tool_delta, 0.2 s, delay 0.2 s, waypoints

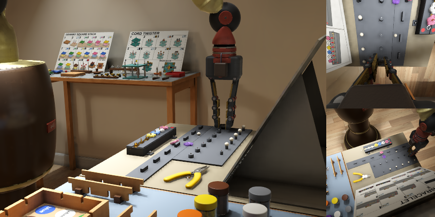R 161 257 1035, -1 100 -1, -93 0 37, 21. Camera 287, 0 21 98, 100 2 0

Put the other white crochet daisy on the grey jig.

R511507476500500501479
